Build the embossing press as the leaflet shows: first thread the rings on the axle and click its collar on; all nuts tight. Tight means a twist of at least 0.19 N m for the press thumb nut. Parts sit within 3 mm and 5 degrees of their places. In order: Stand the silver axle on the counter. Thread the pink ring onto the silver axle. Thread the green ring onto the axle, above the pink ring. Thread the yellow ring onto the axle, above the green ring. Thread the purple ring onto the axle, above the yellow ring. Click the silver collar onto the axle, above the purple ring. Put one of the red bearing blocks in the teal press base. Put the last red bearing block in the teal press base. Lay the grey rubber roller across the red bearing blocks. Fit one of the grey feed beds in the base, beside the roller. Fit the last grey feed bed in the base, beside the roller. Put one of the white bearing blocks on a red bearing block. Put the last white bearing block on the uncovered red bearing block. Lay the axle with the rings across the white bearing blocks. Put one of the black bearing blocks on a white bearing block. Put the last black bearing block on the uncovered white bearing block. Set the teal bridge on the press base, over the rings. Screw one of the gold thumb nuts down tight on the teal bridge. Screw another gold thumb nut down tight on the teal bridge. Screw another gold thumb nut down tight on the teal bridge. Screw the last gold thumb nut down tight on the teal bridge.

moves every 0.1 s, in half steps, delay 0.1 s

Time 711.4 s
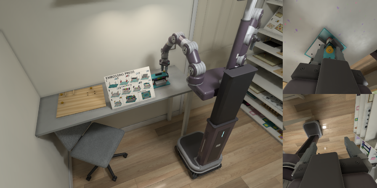C540 R732693614500600500594500534094e694599568 L544746623501600500583499444038e563639578

L501500496500440500500
L501498496500440500500
L501498498500440500500
L499498497500440500500
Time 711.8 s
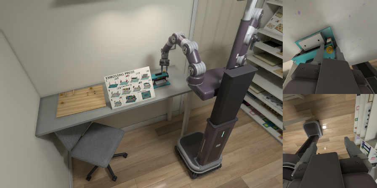C540 R732693614500600500594500534094e694599568 L544746623501600500599499487038e564639578

L499498497498440499500
L501498498498440499500
L501498498500440500500
L499498497500440500500
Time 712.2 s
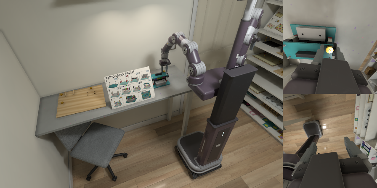C540 R732693614500600500594500534094e694599568 L544746623501600500594499533038e564639579

L499498497500440500500
L499498497500442500500
L499498497500440500500
L501500498500440500500
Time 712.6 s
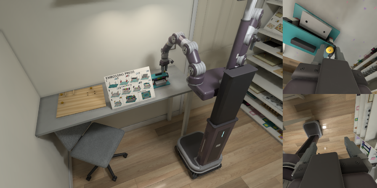C540 R732693614500600500594500534094e694599568 L544746623501600500570500572038e564639578

L501500498500454500500
L499498496500478500500
hold
L501498498
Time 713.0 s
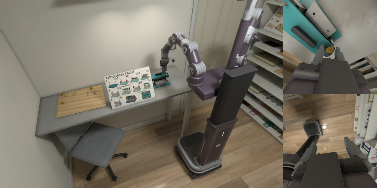C540 R732693614500600500594500534094e694599568 L544746623501600500553500585038e564639578

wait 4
L499498497500500500497
hold
hold
L501498498500500500497
